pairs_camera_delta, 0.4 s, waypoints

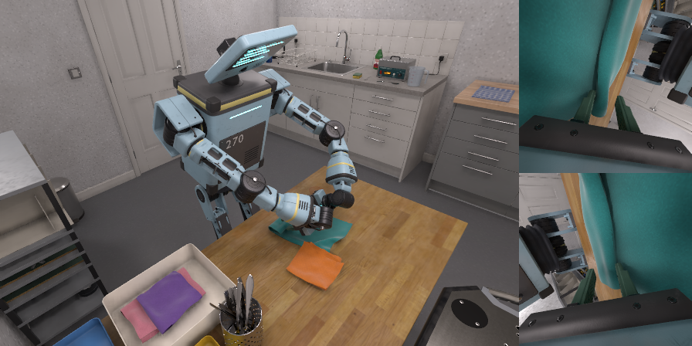R 121 222 1235, -59 24 77, 49 86 10, 36. L 222 155 1334, -60 22 77, -48 -87 -13, 36. Base. Camera 1651, -4 -84 -54

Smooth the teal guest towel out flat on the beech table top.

R: position x=-2 y=-9 z=-7 rotation rx=-8.5 ry=+5.9 rz=-8.5 grip=+5 | L: position x=+2 y=-11 z=-5 rotation rx=-8.5 ry=+5.9 rz=-8.5 grip=+4 | base forward=+0 left=+0 turn_left=+0.0
